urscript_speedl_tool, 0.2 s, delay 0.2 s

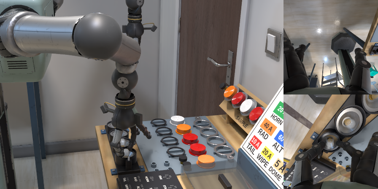R -46 594 1038, 0 100 0, 55 0 84, 27, tips 0 -23 144, 23 100 131, 0 21 145, -23 99 132. L -28 452 1605, 0 100 0, 11 0 -99, 126, tips 0 76 145, 23 -100 131, 0 -74 147, -23 -100 131. Base. Camera 646, 0 37 93, 100 -1 0

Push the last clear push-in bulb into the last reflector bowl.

speedl(in_tool([-0.016, 0.022, -0.126, 0.00, 0.00, 0.00]), a=5) # right
rq_move(176) # right
set_thumb([0.000, 0.016, 0.000]) # right
set_index([0.000, 0.000, 0.000]) # right
set_middle([0.000, -0.030, -0.003]) # right
set_ring([0.000, 0.000, 0.000]) # right
speedl(in_tool([0.000, 0.000, 0.000, 0.00, 0.00, 0.00]), a=5) # left
rq_move(0) # left
set_thumb([0.000, 0.000, 0.000]) # left
set_index([0.000, 0.000, 0.000]) # left
set_middle([0.000, 0.000, 0.000]) # left
set_ring([0.000, 0.000, 0.000]) # left
set_base([0.000, 0.000, 0.00])
